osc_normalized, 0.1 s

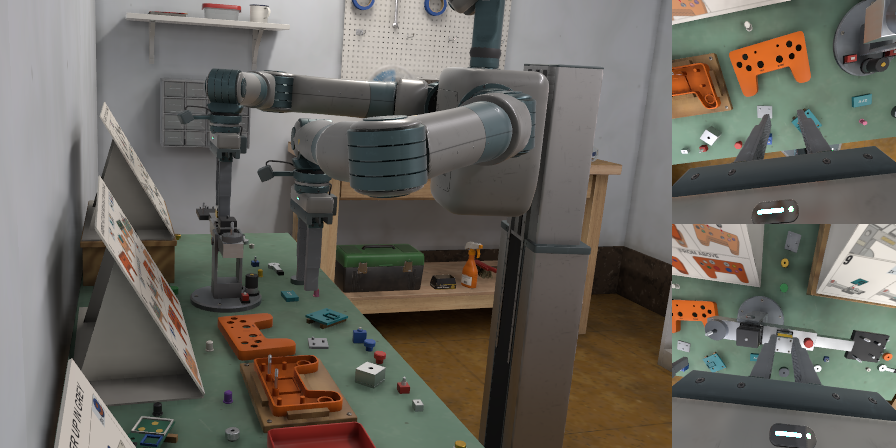R 594 7 180, 0 0 -100, 21 -98 0, 27. L 418 253 109, 0 0 -100, 21 -98 0, 49. Base. Camera 478 1505 503, -8 -97 -22, -100 7 6

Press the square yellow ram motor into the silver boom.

[-0.001, 0.000, -0.007, 0.000, 0.000, 0.000, 1.00, 0.000, 0.000, 0.000, 0.000, 0.000, 0.000, 0.23, 0.000, 0.000, 0.000]
